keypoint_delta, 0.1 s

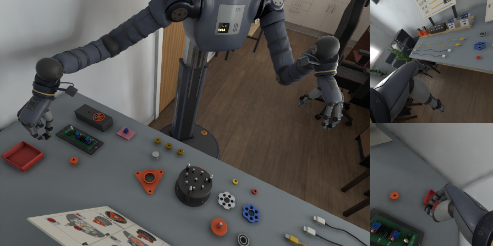R -404 585 470, 1 100 0, -45 0 -89, 0, tips 15 38 123, 16 59 124, 7 44 63, -10 41 57, -21 41 51. L 507 434 531, 0 100 0, -38 0 92, 96, tips 15 12 123, 21 -106 124, 4 -106 125, -13 -107 122, -28 -104 102. Base. Camera 675, 9 70 70, 99 -13 0

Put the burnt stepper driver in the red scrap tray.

R455503479499500500499499500t505535480i507467481m500500500r500501499l500500500 L500500500 B500500500
